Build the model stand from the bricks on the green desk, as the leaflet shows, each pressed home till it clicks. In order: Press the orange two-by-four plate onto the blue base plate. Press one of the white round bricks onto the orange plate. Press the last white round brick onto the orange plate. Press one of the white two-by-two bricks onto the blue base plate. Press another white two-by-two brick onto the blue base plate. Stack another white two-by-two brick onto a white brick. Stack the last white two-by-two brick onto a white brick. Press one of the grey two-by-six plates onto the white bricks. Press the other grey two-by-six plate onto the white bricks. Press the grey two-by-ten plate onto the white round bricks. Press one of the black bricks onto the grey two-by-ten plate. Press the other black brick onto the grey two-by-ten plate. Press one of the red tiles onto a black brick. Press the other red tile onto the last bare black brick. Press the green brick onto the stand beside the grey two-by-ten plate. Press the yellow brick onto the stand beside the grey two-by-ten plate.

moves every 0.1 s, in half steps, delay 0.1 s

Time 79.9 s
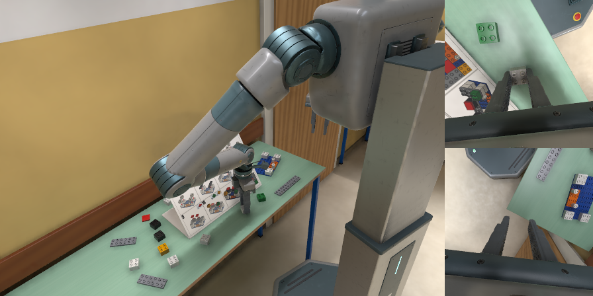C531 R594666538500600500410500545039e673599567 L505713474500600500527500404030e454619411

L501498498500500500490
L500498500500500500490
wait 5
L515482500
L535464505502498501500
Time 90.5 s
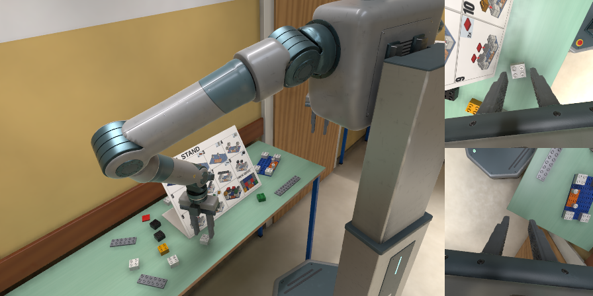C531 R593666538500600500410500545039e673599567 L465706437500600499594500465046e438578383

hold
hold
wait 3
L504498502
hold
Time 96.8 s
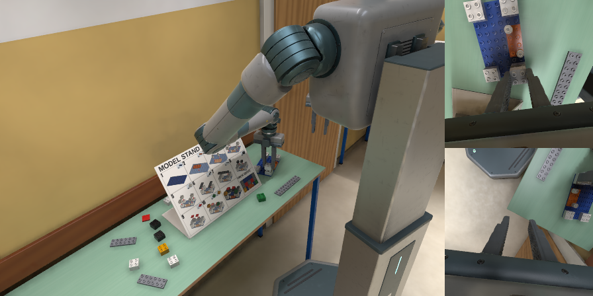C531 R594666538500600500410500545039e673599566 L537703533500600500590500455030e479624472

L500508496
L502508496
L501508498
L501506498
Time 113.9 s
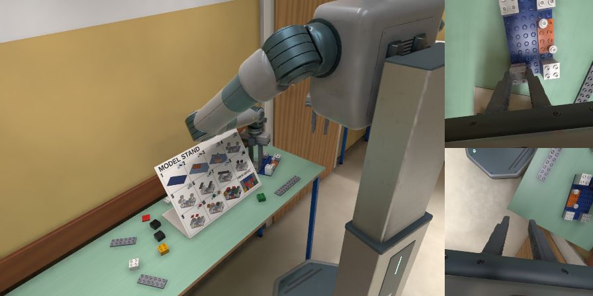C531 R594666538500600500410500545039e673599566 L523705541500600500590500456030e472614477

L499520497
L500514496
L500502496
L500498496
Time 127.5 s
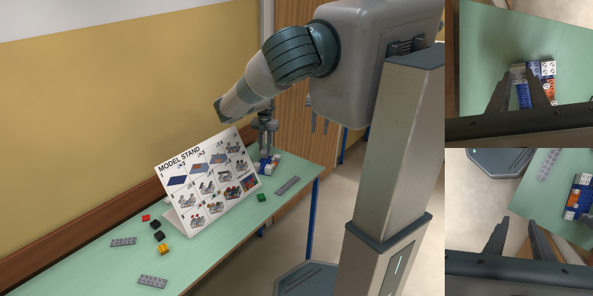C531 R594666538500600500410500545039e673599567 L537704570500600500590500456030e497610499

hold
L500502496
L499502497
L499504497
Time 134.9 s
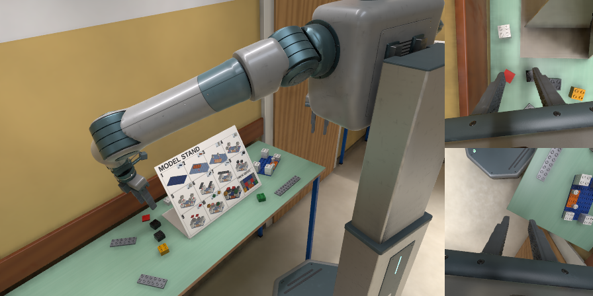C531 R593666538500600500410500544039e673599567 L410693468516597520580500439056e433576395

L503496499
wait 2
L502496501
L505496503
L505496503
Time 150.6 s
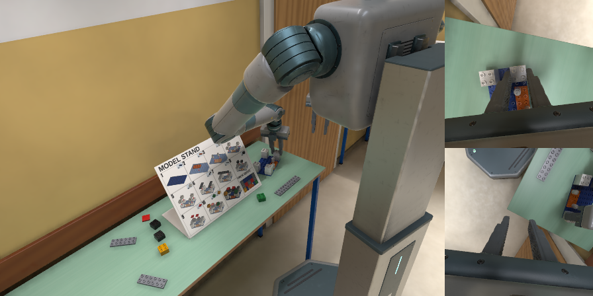C531 R594666538500600500410500544039e673599567 L552704562512596525590500456030e488621483

L499512497e501498503
L499506497
L499504497
hold
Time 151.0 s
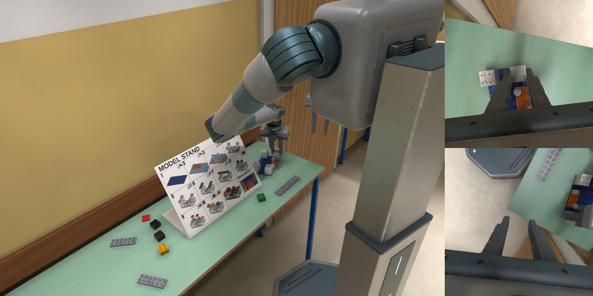C531 R594666538500600500410500545039e673599566 L552704562512596525590500456030e488621484

hold
L499498497
L499492497
L499490497500502500500
hold
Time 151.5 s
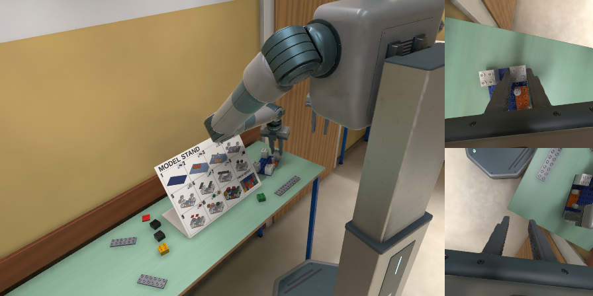C531 R594666538500600500410500545039e673599567 L552704562512596525590500456030e487621484

hold
L497498497
hold
hold
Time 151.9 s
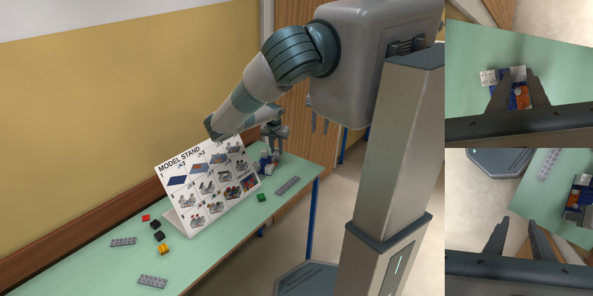C531 R594666538500600500410500545039e673599567 L551703562512596525589500455030e487620484

hold
L499500497500498500500
L499502497
L499504497
L500504496
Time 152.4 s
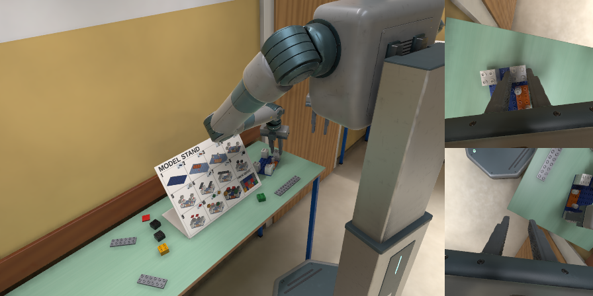C531 R594666538500600500410500545039e673599567 L551704562512596525590500456030e487620484

L502504496
L501504498
L501506498
L501510498
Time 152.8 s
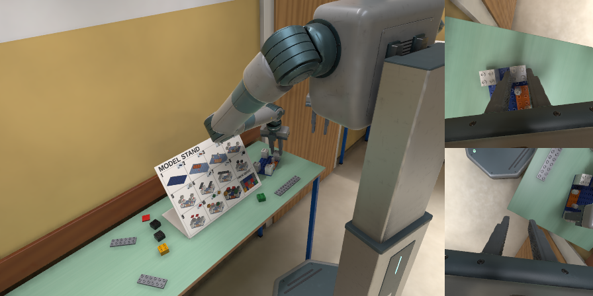C531 R594666538500600500410500544039e673599566 L551704562512596525590500456030e487621484

L501516498
L501518498
L501516498
hold
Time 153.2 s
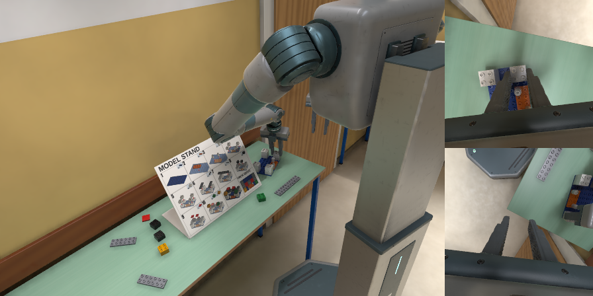C531 R594666538500600500410500544039e673599566 L551705562512596525590500456030e488621483

L499508497
L499502497
L499500497
hold
hold
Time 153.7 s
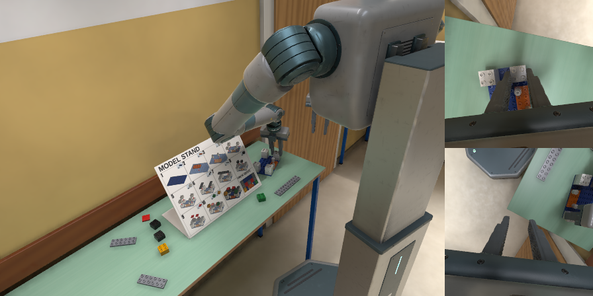C531 R594666538500600500410500545039e673599566 L551705562512596525590500456030e488621483

L499500497500500500514
L499500497500500500509
hold
hold
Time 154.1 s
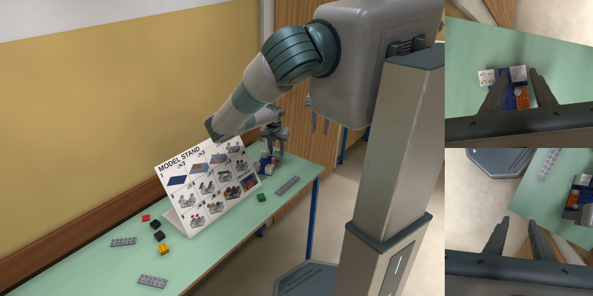C531 R594666538500600500410500545039e673599567 L551706562512596525590500456044e488621483

L500494496
L500472491
L497450479
L487440441
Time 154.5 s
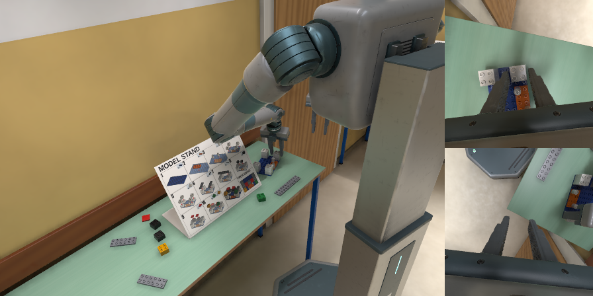C531 R594666538500600500410500545039e673599567 L551705562512596525590500456039e487621483

L477446401500502500506
L470460374497504501500
L468468369497508501500
L471474368497510501500
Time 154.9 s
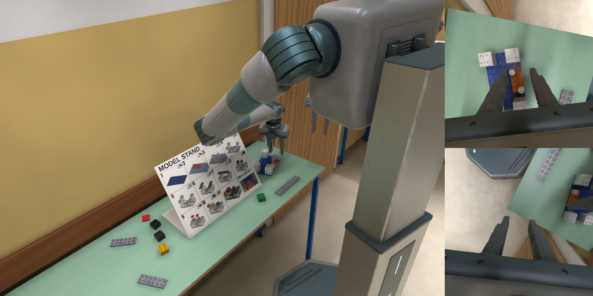C531 R594666538500600500410500544039e673599567 L548695549512596525589500455045e477620475

L473476364496510500500
L472480361495512502500
L465482361495514502500e436480420
L463484360495518502500
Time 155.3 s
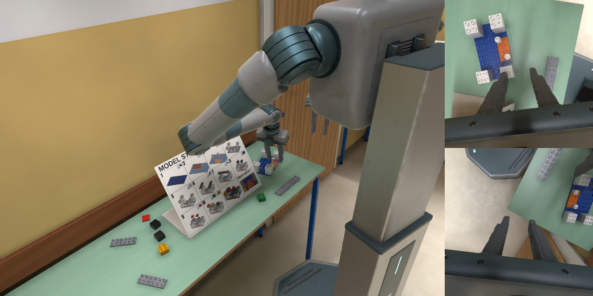C531 R594666538500600500410500545039e674599566 L544691529513596523587500451045e465619461

L461484361495520502500
L458486366494520504500
L454490371494522504500
L450492371494522504500
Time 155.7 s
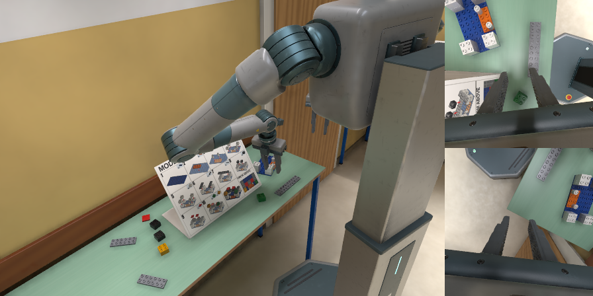C531 R594666538500600500410500545039e674599566 L536688502514597519581501441045e455615446

L445492367494522504500e442448401
L439488366494522504500e442438396
L432484370494522504500e446426393
L425486375494522504500e449418386
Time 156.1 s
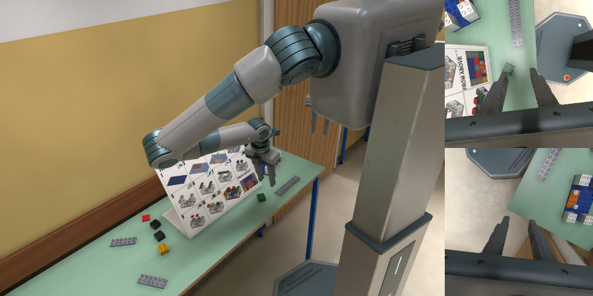C531 R594666538500600500410500545039e674599566 L527686480513598515572501431045e445607429

L416492382496522505500e455408382
L406498393496522505500e462400386
L399498405496522505500
L393496417496522505500
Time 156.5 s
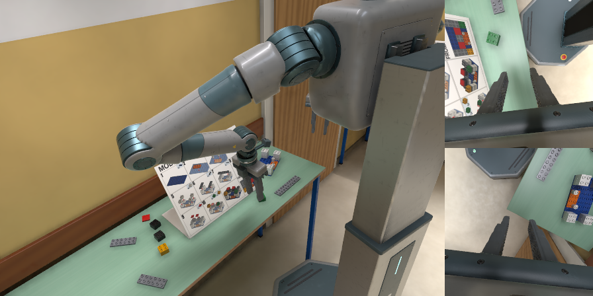C531 R594666538500600500410500545039e673599567 L512685460513599511562501422045e437592408

L386494427496522505500
L380494436497522505500
L375496442497520505500
L373498450497520505500
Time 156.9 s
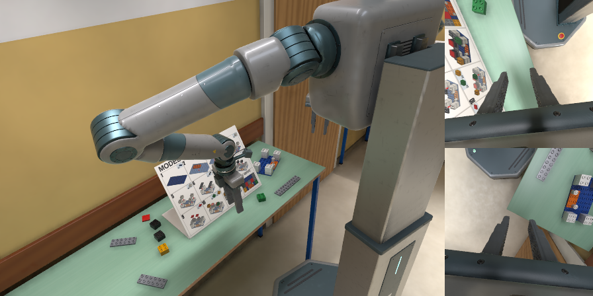C531 R594666538500600500410500545039e673599566 L493684446511599507551500414045e434573391

L372500458497522507500
L369502468497522507500
L366504475497522505500
L363506481497522505500
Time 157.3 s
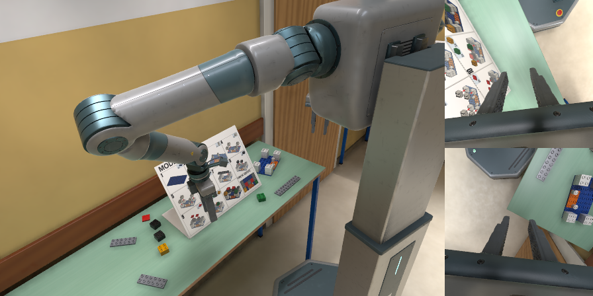C531 R593666538500600500410500545039e673599566 L470685439508600504539500408045e435561380

L365508486497522505500
L365510493498522508500
L363512501498522508500
L365516506499520506500
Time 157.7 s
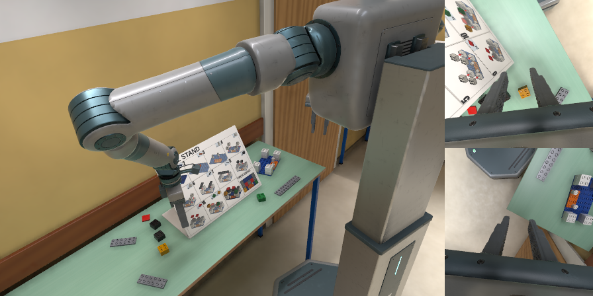C531 R593666538500600500410500545039e673599567 L446686436506600502527500404045e436557377

L365518510499520506500
L365520510499518506500e484520543
L363522510499516506500
L364524512499512506500
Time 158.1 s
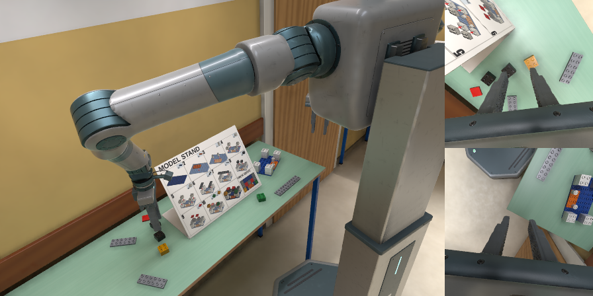C531 R593666538500600500410500544039e673599567 L422690438504600501516500401045e435560381

L366528513500510504500
L373538516500508504500
L385550515500506504500
L413558513
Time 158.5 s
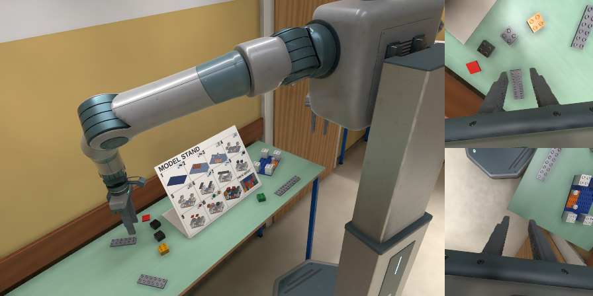C531 R593666538500600500410500545039e673599567 L401694440502600501510500400045e432566392

L442560506498504504500
L472542503
L491522500
hold
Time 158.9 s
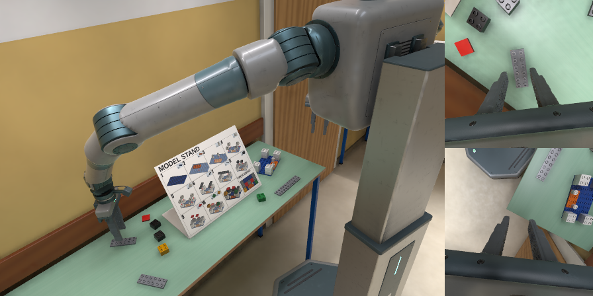C531 R593666538500600500410500544039e674599567 L386705443501600500507500400045e432577404

hold
hold
hold
hold
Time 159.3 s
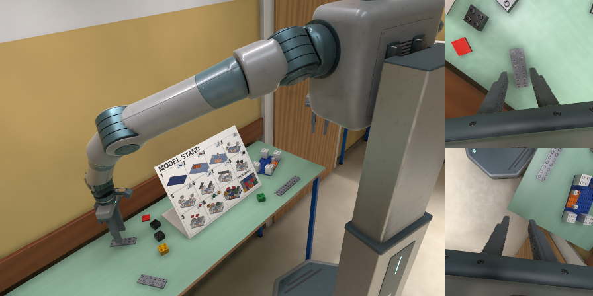C531 R593666538500600500410500545039e674599567 L386706442500600500507500400045e432578404

L504496500
L506496501
hold
hold
hold
